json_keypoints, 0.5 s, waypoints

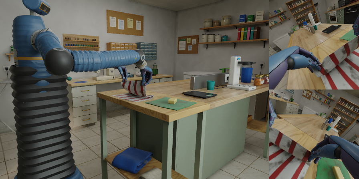R 523 -602 1026, 10 31 -94, 99 5 13, 0, tips 12 36 143, 18 47 144, 6 50 145, -10 39 136. L 524 -371 1025, 5 -35 -94, -99 7 -8, 0, tips 15 -38 144, 24 -49 144, 6 -50 144, -10 -44 137. Camera -319 -1562 1210, 62 77 -17, 78 -62 0
{"right": {"points": [510.1, -639.2, 1139.8, 512.7, -602.2, 1025.2, 532.5, -601.2, 1027.7], "thumb": [12.4, 36.0, 143.2], "index": [18.2, 47.4, 143.9], "middle": [5.9, 49.9, 144.8], "ring": [-10.0, 38.5, 135.9]}, "left": {"points": [517.8, -329.4, 1137.6, 513.9, -370.8, 1024.6, 533.8, -372.1, 1026.1], "thumb": [14.6, -38.0, 143.6], "index": [24.0, -48.8, 143.9], "middle": [5.5, -50.1, 143.8], "ring": [-9.9, -44.3, 136.5]}}

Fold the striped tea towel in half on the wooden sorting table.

{"right": {"points": [509.1, -639.5, 1139.6, 511.6, -602.6, 1025.0, 531.5, -601.5, 1027.5], "thumb": [17.4, 63.7, 138.5], "index": [18.6, 29.2, 134.6], "middle": [5.4, 36.9, 137.8], "ring": [-10.5, 38.5, 135.7]}, "left": {"points": [517.0, -329.5, 1137.8, 513.1, -370.9, 1024.8, 533.2, -372.3, 1026.4], "thumb": [15.8, -51.0, 142.3], "index": [21.2, -38.7, 139.6], "middle": [5.4, -43.9, 140.6], "ring": [-9.9, -44.0, 136.4]}}
